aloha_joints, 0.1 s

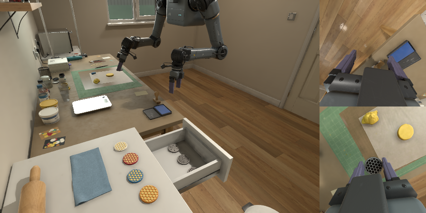R joints 1 21 -25 110 -9 -86 59, 466 -203 121, 39 -15 -91, -35 -94 0, 54. L joints -31 3 1 130 32 -97 93, 251 298 101, 4 -1 -100, 84 55 3, 94. Torso joints 591. Base. Camera 819 1175 572, -40 -77 -50, -89 46 1
[-0.547, 0.051, 0.018, 2.263, 0.552, -1.689, 1.616, 1.00, 0.020, 0.366, -0.439, 1.924, -0.155, -1.493, 1.027, 0.58, 0.591, 0.000, 0.000, 0.000]

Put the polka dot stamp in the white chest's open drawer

[-0.547, 0.050, 0.019, 2.263, 0.552, -1.689, 1.615, 1.00, 0.088, 0.372, -0.594, 1.956, -0.120, -1.565, 1.101, 0.49, 0.591, 0.000, 0.000, 0.000]
